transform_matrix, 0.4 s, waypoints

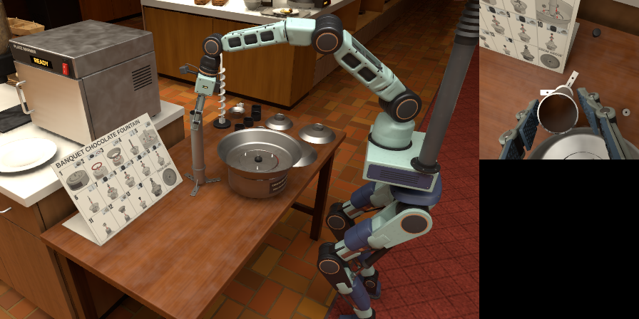R 699 184 280, 25 9 -97, 36 -93 0, 58. Base. Camera 151 1313 923, 27 -80 -54, -95 -33 1
matrix: 0.900 0.360 0.245 0.699 0.349 -0.933 0.090 0.184 0.261 0.004 -0.965 0.280; gripper: 0.058
base: 0.000 0.000 0.000

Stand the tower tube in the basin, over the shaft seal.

matrix: 0.911 0.360 0.198 0.697 0.353 -0.933 0.075 0.182 0.212 0.002 -0.977 0.256
